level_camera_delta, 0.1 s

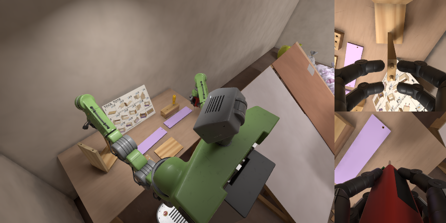R 275 931 972, 2 100 3, 100 -2 -7, 21, tips 19 -18 145, 18 19 146, -18 16 145, -18 -16 145. L -394 821 604, 2 99 11, -92 -3 39, 16, tips 19 16 131, 18 -16 130, -18 -16 131, -18 18 131. Base. Camera 1158, 3 74 68, 100 -3 0

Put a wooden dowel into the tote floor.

R500499499500500500485t497534480i509451466m508452460r508548461 L531493513527498496499t500499501i500500500m500500500r500498500 B500500500
